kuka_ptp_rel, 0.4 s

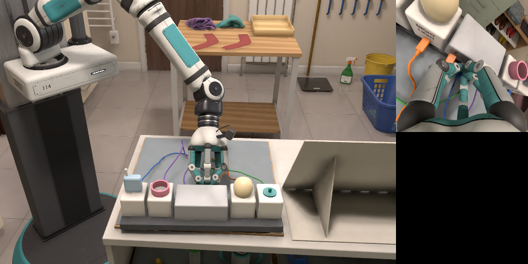R joints -23 53 87 113 -43 47, 735 119 918, 50 -47 -73, -82 -53 -21, 9, tips 0 -11 144, 8 -2 143, 4 8 143, -6 16 145, -13 -10 145. Torso joints 732. Base. Camera 1299 -414 1560, -64 56 -53, 67 75 0

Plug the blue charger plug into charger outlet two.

PTP_REL {A1 0.29, A2 0.11, A3 -0.21, A4 -0.02, A5 0.15, A6 -0.26}
GRIP(0.0)
